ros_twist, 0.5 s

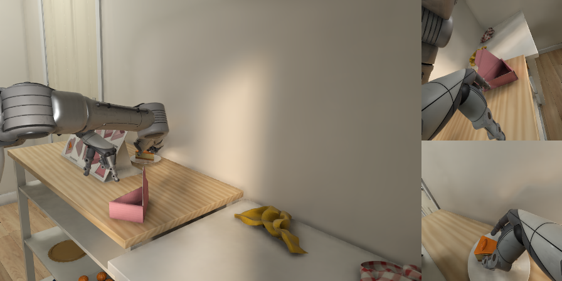R 899 -202 41, 22 65 -73, 95 -32 0, 34, tips 13 16 134, 16 85 135, 7 47 80, -11 43 72. L 428 -225 95, 0 0 -100, 5 100 0, 71, tips 9 10 133, 17 -107 136, 6 -47 81, -11 -43 72. Base. Camera -541 -737 527, 95 14 -27, 16 -98 6

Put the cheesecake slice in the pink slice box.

right_twist: {linear: {x: 0.001, y: 0.005, z: -0.004}, angular: {x: 0.00, y: 0.00, z: 0.00}}
right_gripper: {position: 0.033}
right_thumb: {thumb_x: 0.001, thumb_y: 0.004, thumb_z: 0.000}
right_index: {index_x: 0.001, index_y: -0.004, index_z: 0.000}
right_middle: {middle_x: 0.000, middle_y: 0.000, middle_z: 0.000}
right_ring: {ring_x: 0.000, ring_y: 0.000, ring_z: 0.000}
left_twist: {linear: {x: -0.001, y: -0.001, z: 0.001}, angular: {x: 0.00, y: 0.00, z: 0.00}}
left_gripper: {position: 0.071}
left_thumb: {thumb_x: 0.000, thumb_y: 0.000, thumb_z: 0.000}
left_index: {index_x: 0.000, index_y: 0.000, index_z: 0.000}
left_middle: {middle_x: 0.000, middle_y: 0.000, middle_z: 0.000}
left_ring: {ring_x: 0.000, ring_y: 0.000, ring_z: 0.000}
cmd_vel: {linear: {x: 0.000, y: 0.000}, angular: {z: 0.000}}
